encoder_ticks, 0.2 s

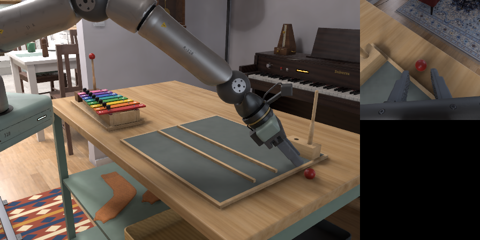R joints -1 66 9 63 -34 10 28, 856 82 851, 68 7 -73, 10 -100 0, 36. Torso joints 532. Base. Camera 776 -670 1186, -24 91 -32, 97 26 0
2033,2794,2149,2765,1661,2160,2361,36,532,0,0,2048

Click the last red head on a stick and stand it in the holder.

2034,2807,2150,2749,1661,2156,2359,36,532,0,0,2048
